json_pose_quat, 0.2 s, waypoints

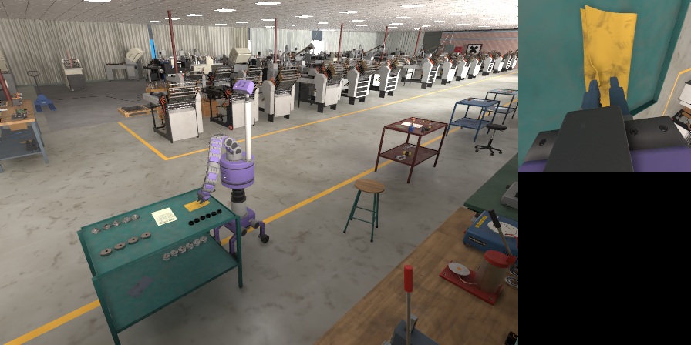R 542 176 59, 7 -57 -82, 16 -80 58, 18. Base. Camera 1508 1947 1256, -61 -66 -43, -73 68 0
{"arm": {"position": [0.542, 0.176, 0.059], "rotation": [0.303, 0.949, 0.089, 0.006], "gripper": 0.018}, "base": [0.000, 0.000, 0.000]}

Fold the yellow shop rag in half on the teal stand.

{"arm": {"position": [0.544, 0.165, 0.074], "rotation": [0.260, 0.944, 0.204, 0.002], "gripper": 0.021}}
